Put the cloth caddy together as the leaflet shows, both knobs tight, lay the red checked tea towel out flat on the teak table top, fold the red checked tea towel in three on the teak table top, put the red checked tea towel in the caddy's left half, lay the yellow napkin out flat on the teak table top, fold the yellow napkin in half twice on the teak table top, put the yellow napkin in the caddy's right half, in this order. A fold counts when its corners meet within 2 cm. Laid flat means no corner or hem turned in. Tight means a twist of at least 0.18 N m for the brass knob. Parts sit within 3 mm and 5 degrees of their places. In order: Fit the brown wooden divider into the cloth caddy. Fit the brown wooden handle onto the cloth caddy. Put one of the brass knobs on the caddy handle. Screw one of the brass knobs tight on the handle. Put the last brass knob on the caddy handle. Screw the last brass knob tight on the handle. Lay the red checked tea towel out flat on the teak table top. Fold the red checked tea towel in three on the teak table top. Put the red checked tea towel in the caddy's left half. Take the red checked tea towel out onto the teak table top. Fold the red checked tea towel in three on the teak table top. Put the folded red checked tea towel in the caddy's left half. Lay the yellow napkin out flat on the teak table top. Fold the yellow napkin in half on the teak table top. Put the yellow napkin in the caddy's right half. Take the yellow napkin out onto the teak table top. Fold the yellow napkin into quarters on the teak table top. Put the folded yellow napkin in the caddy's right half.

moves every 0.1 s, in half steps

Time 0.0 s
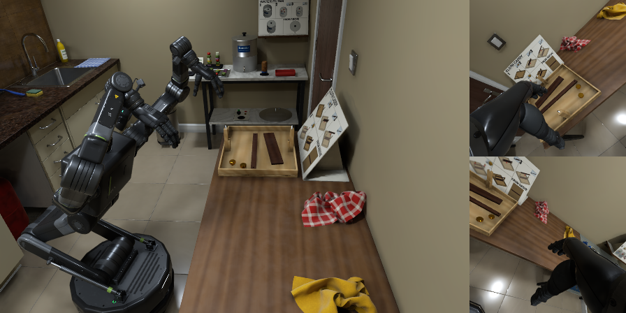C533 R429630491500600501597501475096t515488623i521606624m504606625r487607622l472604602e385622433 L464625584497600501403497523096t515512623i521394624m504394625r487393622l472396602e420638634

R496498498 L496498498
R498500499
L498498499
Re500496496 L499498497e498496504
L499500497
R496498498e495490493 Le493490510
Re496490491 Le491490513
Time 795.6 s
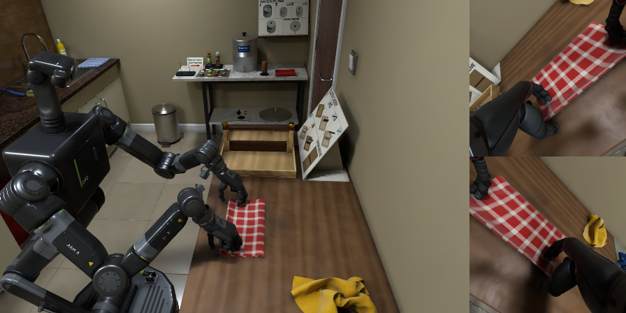C533 R479700434488599501599512500049t515515624i524578625m506579625r490540566l479539559e401688401 L486699492486599503403486519048t514485624i524422625m506422625r490460566l479461559e416688540

R471502503 L470502505500500500500
R470502502500500500500 L470502505
R471502503 L471502503500498500500
R471500503 L471500503
R471500503m500499501 L471500503500500500500
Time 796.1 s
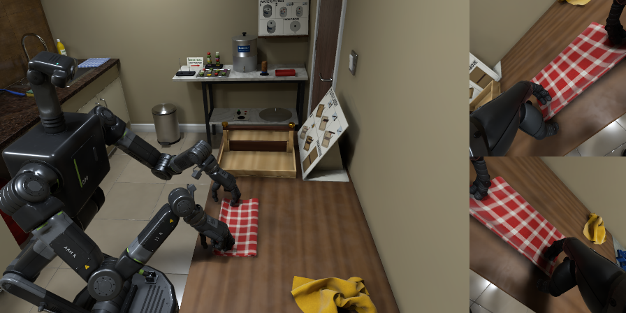C533 R473700434489599501599511500049t515515624i524579625m506579625r490540566l479539559e397691399 L479699492487599503403487518048t514485624i524422625m506422625r490460566l479461559e412691542

R471502503500500500500 L471502503
R471502503 L471502503500500500500
R471500503 L471500503500500500500
R471500503500502500500 L471500503
R471502503m500499500 L473502504500500500500
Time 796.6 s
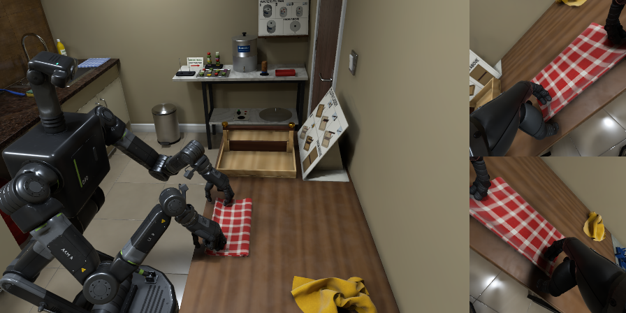C533 R467700435490600501600510499049t515515624i524579625m506579626r490540566l479539559e393694398 L473699493488599503403488519048t514485624i524422625m506421625r490460566l479461559e409694544

R471502503500500500500 L473502504
R471500503 L471500503500500500500
R471500503500500500500 L471500503500500500500
R471500503 L471502503
R471500503500500500500 L471502503500500500500
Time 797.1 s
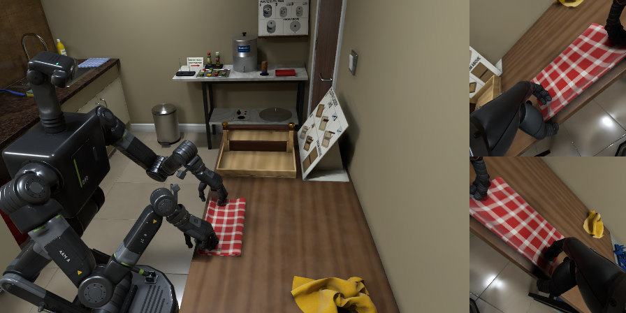C533 R460700436491600501600509499049t515515624i524579625m506578626r490540566l479539559e390696397 L467699494489599503402489519048t514485624i524422625m506421625r490460566l479461559e405696546

R471500503 L471500503
R471500503501500498500 L471500503500500500500m499500501
R473502504 L474502502
R473502504 L474502502500500500500
R476500503500500500500 L476502503500500500500
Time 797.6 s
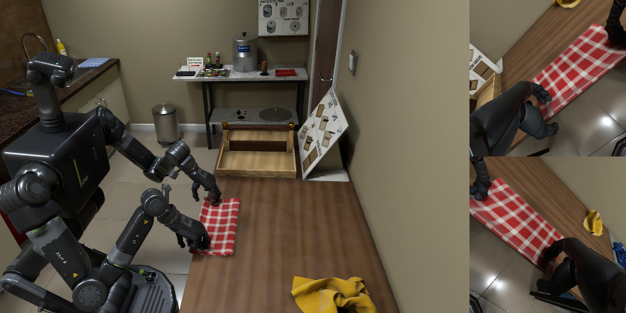C533 R454700437493600501600507499049t515515624i524579625m506578626r490540566l479539559e385698397 L460699494490599502402490519049t514485624i524422625m506421626r490460566l479461559e402698547

R483502502 L483502502501500498500
R488502501498500499500 L487502502m501501500
R493502501499500497500m500499499 L490502502498500499500m501502500
R493502501 L493502501498500499500
hold
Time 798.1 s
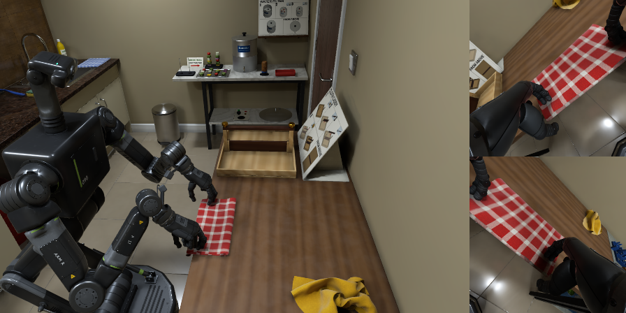C533 R451701437495600500600505499048t515515624i524579625m506578625r490540566l479539559e383699396 L457700495492600502402492519048t514485624i524422625m506422625r490460566l479461559e399699548

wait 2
Rm501500501
hold
Rm500501501 L497502501500500500500
R497502501501500494500m500501501 L497504501498500495500m500500499
R495504502500500487500m500502501 L495506502498500487500i500499500m500499500
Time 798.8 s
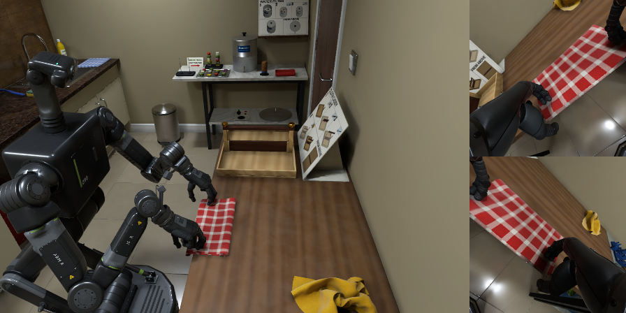C533 R451701437497600501600503499048t515515624i524579625m507578625r490540566l479539559e382699396 L457700495495600501402495519048t514485624i524422625m506422625r490460566l479461559e398699549

R493506501500500482500 L492508503498500483500
R493506501500500482500t500499500m500503501 L492508503498500483500t501501500
R496506500502500483500 L494510503498500483500
R497506501500500482500 L494510503496500482500
R497508501500500478500 L494510503495500479500
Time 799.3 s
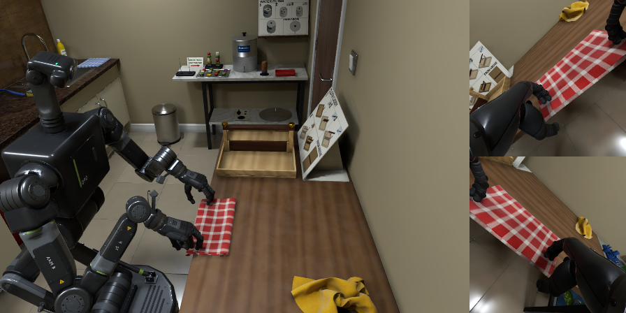C533 R450702437513599501599487499050t515514624i524579625m506579626r490540566l479539559e373701393 L456701495511599499402511519050t515485624i524421625m507420625r490460566l479461559e390702554

R496508503501500476500 L495510502494500477500
R497510501500500473500 L496512500494500477500
R497510501500500473500 L496512500494500477500
R497510501500500473500m500501500 L497512501495500475500
R497510501500500475500 L497512501495500475500
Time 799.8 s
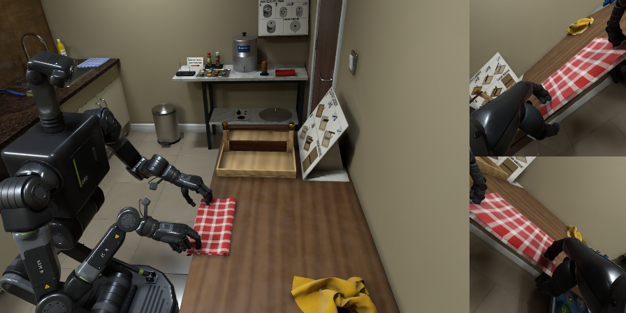C533 R450703437535594501594465499050t515514624i524579625m506580626r490540566l479539559e360703389 L456703495532594494407533518051t515486624i524421625m507419625r490460566l479461559e378703561

R497510501500500473500 L497512501495500475500m499502500
R497508501500500473500 L498512499493500474500
R497508501500500473500 L498512499493500474500m499503500
R499510502500500473500 L499510502495500475500e452498514
R499510502499500472500m500499500 L499510502495500475500m500503500
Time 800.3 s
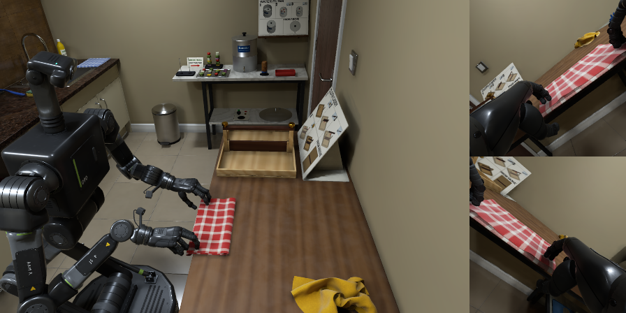C533 R450705437555583501583445499051t515514624i524579625m506581626r490540566l479539559e347704388 L455704495552585490417553516050t515486624i524421625m506420625r490460566l479461559e365704565

R499508502499500472500 L500512500493500474500
R497508501500500473500 L498512499493500474500
R498510499500500473500 L498512499493500474500
R498510499500500473500e452502527 L498512499493500474500m501503500e447504481
R500510500500500475500 L498512499494500477500
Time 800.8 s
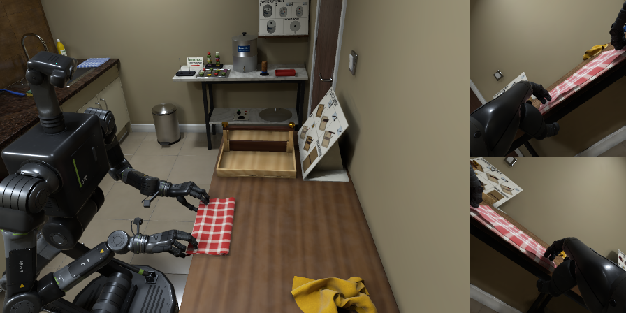C533 R450707437573568501568427499050t515514624i524579625m506580626r490540566l479539559e334704393 L455706495570570486431571513051t515486624i524421625m506420626r490460566l479461559e352704563

R500506500499500484500 L500510500497500485500
Lm500504499
R503500499 L503504499
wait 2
Lm500505499
Rm500499499 Li500501500
R504502500
